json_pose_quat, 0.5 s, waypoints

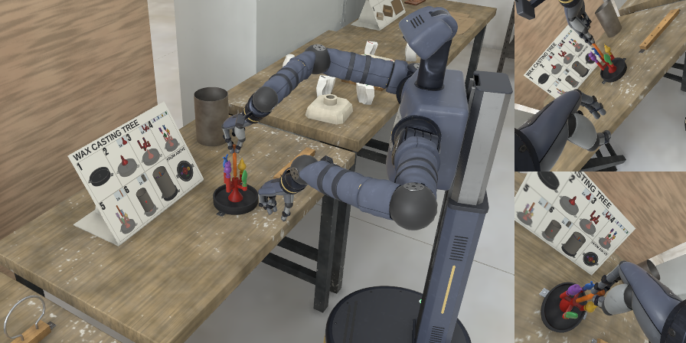R 596 63 1003, 0 -6 -100, 95 -32 2, 0, tips 15 38 124, 25 51 126, 5 56 125, -10 43 56, -22 42 51. L 405 301 963, 1 0 -100, -82 57 -1, 30, tips 15 -24 124, 24 -69 126, 6 -70 125, -10 -41 66, -21 -39 60. Base. Camera 160 1525 1887, 20 -82 -54, -97 -24 0
{"right": {"position": [0.596, 0.063, 1.003], "rotation": [0.024, 0.813, 0.581, -0.019], "gripper": 0.000, "thumb": [0.015, 0.038, 0.124], "index": [0.025, 0.051, 0.126], "middle": [0.005, 0.056, 0.125], "ring": [-0.010, 0.043, 0.056], "little": [-0.022, 0.042, 0.051]}, "left": {"position": [0.405, 0.301, 0.963], "rotation": [0.002, -0.464, 0.886, -0.002], "gripper": 0.030, "thumb": [0.015, -0.024, 0.124], "index": [0.024, -0.069, 0.126], "middle": [0.006, -0.070, 0.125], "ring": [-0.010, -0.041, 0.066], "little": [-0.021, -0.039, 0.060]}, "base": [0.000, 0.000, 0.000]}

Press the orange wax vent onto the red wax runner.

{"right": {"position": [0.597, 0.062, 1.000], "thumb": [0.014, 0.049, 0.120], "index": [0.023, 0.047, 0.124], "middle": [0.005, 0.046, 0.120], "ring": [-0.011, 0.043, 0.055], "little": [-0.021, 0.041, 0.051]}}
